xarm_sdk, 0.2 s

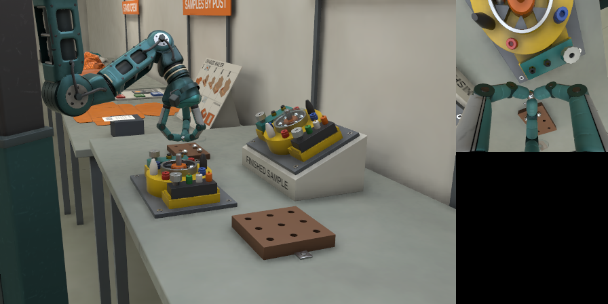R 313 -148 88, 1 0 -100, 11 99 0, 10, tips 0 -14 136, 11 6 136, -11 7 136. Base. Camera -704 -847 400, 84 47 -27, 49 -87 0
arm.set_servo_cartesian([312.9, -148.0, 88.1, 179.9, 0.6, 173.4])
arm.set_gripper_position(58)
arm.move_thumb(0.0, -14.2, 136.1)
arm.move_index(11.0, 6.3, 135.9)
arm.move_middle(-11.4, 6.6, 136.1)
base.move(0.0, 0.0, 0.0)

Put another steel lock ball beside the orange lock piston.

arm.set_servo_cartesian([269.2, -182.8, 97.0, 180.2, 0.2, 164.9])
arm.set_gripper_position(0)
arm.move_thumb(0.0, -10.3, 133.8)
arm.move_index(5.2, 3.3, 132.2)
arm.move_middle(-5.7, 3.0, 132.4)
